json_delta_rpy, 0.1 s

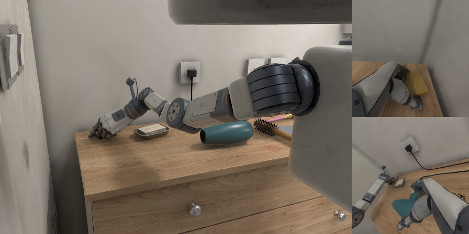R 440 -46 976, -23 92 -31, 97 20 -12, 96, tips 15 -12 123, 21 106 124, 4 106 125, -13 107 122, -28 104 102. L 662 416 862, 63 18 -76, 28 -96 -1, 65, tips 15 8 124, 15 -101 125, 6 -44 74, -10 -40 66, -22 -39 60. Camera -370 541 1234, 89 -35 -30, -36 -93 0

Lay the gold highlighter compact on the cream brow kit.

{"left": {"position": {"x": 0.2, "y": 0.4, "z": 0.7}, "grip": 0.61, "thumb": {"thumb_x": 0.1, "thumb_y": -5.6, "thumb_z": -0.1}, "index": {"index_x": 0.0, "index_y": 5.4, "index_z": 0.0}}}
